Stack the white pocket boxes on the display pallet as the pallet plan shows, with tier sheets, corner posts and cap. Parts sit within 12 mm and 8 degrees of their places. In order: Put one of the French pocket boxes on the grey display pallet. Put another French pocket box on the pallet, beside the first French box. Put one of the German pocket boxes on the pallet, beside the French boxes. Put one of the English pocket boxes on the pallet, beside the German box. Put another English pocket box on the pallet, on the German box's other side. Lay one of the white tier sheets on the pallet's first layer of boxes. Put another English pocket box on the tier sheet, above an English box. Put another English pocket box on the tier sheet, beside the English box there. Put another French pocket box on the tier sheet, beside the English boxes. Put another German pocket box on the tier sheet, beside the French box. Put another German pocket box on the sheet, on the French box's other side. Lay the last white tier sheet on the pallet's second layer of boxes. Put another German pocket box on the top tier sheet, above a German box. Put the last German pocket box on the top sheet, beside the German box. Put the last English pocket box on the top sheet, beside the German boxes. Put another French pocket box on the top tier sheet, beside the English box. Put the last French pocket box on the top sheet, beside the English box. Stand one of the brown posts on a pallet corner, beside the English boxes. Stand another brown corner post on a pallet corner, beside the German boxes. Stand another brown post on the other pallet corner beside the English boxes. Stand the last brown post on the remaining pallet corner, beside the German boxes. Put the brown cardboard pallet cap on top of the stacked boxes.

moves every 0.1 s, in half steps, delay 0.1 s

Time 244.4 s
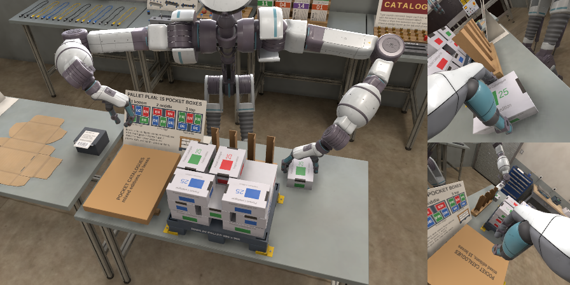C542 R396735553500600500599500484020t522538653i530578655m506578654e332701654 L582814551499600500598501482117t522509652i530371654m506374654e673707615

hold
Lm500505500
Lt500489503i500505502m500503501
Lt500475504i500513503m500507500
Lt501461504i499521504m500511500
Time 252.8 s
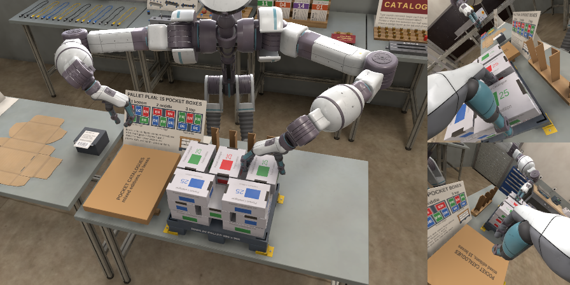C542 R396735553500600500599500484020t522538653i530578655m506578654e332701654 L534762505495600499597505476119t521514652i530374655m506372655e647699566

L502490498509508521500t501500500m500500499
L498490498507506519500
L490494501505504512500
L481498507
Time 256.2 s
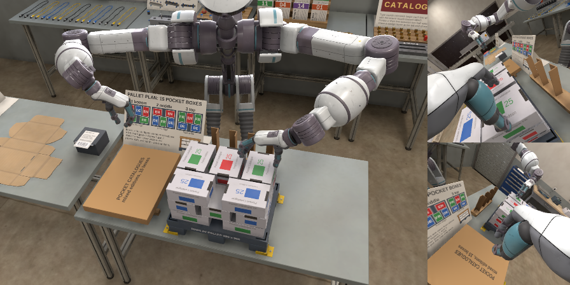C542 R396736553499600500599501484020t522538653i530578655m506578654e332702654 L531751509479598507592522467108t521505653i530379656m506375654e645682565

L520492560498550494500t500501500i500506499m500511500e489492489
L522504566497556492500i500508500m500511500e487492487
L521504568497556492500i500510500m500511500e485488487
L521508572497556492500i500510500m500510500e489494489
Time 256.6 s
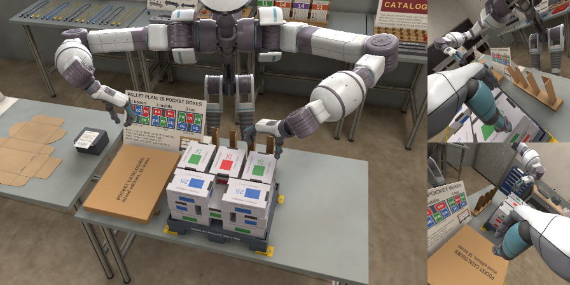C542 R396735553500600500599501484020t522538653i530578655m506578654e332701654 L535748522487599509574516435095t521506653i530390655m506390654e644680564

L521506570494558494500i500510500m500510500e487490489
L521514572494558494500i500510500m500510500e489496489
L523522570494558494500i500511500m500511500e489496489
L523528572494556494500i500511500m500511500e489500489
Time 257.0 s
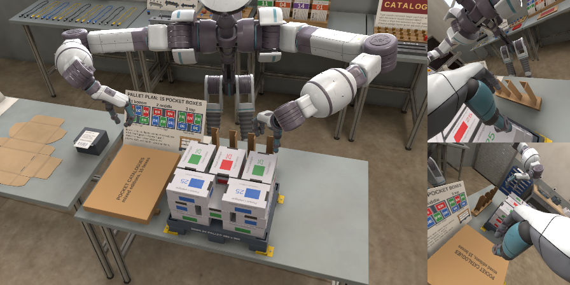C542 R396736553500600500599500484020t522538653i530578655m506578654e332701654 L540750536494599508543510410082t521505653i530403655m506404654e642679562

L523530572494556496500i500511500m500511500e491498491
L523532572494558498500i500511500m500511500
L523530570494558498500i500505500m500505500
L521534568494554498500i500505500m500505500e495506492
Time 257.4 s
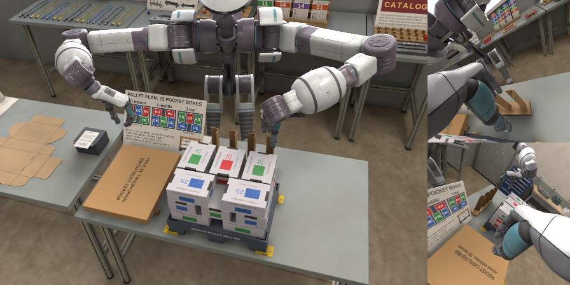C542 R396735553500600500599500484020t522538653i530578655m506578654e332701654 L545756550499600504505504400068t521505653i530417655m506418655e641679561

L520538562494548500500t500495501i500502500m500501500e495504492
L517542549494538500500t500484502i500508498m500504499
L512544535496526500500t500497500i500502500m500502500
L507530519498514500500t500499499
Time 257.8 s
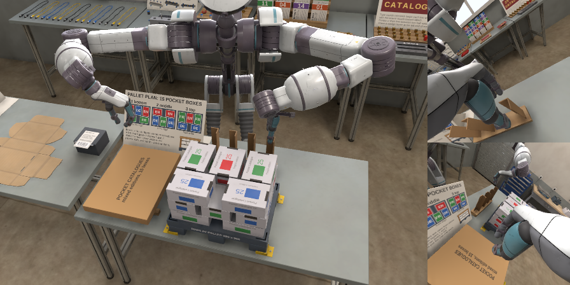C542 R396736553500600500599500484020t522538653i530578655m506578654e332701654 L549765561500600500474500403053t521496655i530423654m506421654e640681560

L502514506500506498500t500499499
L500502500t500493499
Lt500490500
Lt500490500
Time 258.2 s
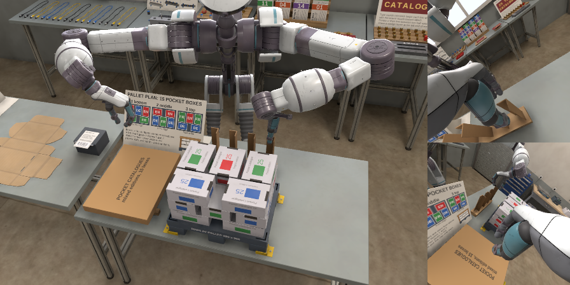C542 R396735553499600500599501484020t522538653i530578655m506578654e332701654 L550767562500600500470500405051t521493653i530422655m506422655e640683559

Lt500489500
Lt500489500
Lt500489500
Lt500489500
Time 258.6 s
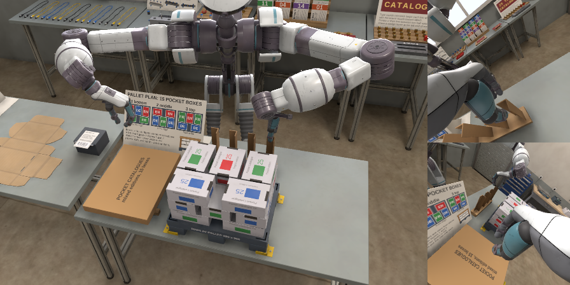C542 R396735553499600500599501484020t522538653i530578655m506578654e332701654 L550767562500600500470500405039t522481653i530422655m506422655e640683559

Lt500489500
Lt500489500
Lt500494500
Lt500495500
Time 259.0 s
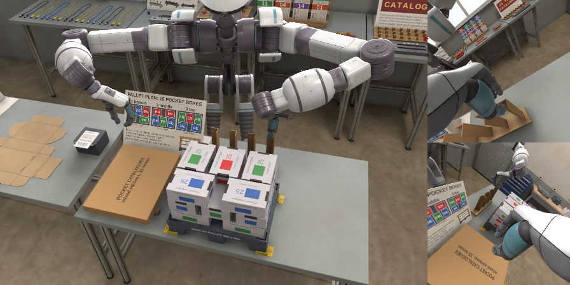C542 R396735553500600500599500484020t522538653i530578655m506578654e332701654 L550767562500600500470500405024t522466653i530422655m506422655e640683559

Lt501490497i500507498m500503499
Lt500498500i500501500m499500500
L500508502i500498500m500499500
L500522502502498502500t499503501
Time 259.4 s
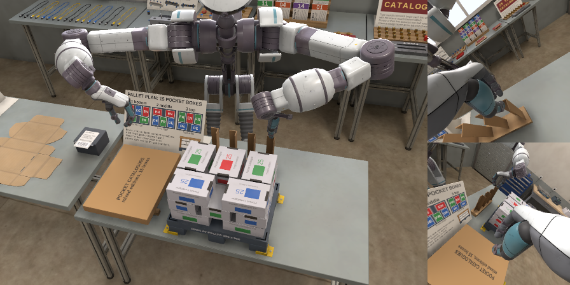C542 R396735553500600500599500484020t522538653i530578655m506578654e332701654 L550767562500600500470500405016t522460653i530425654m506423654e640683559

L500528502m500499500
L500526500
L500518500
hold
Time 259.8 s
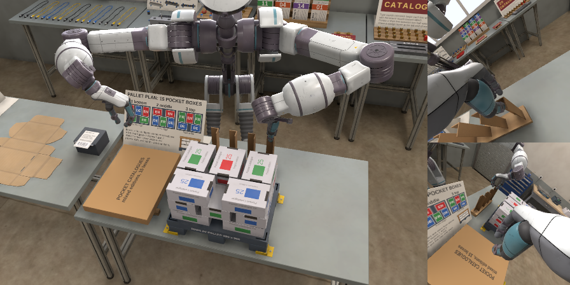C542 R396735553499600500599501484020t522538653i530578655m506578654e332701654 L549773563500600501471500404020t522462653i530422654m506422654e640686559

hold
Li500499500
Lt500496500i500502500m500504500
Lt500495500i500504500m500505500
Lm500505500
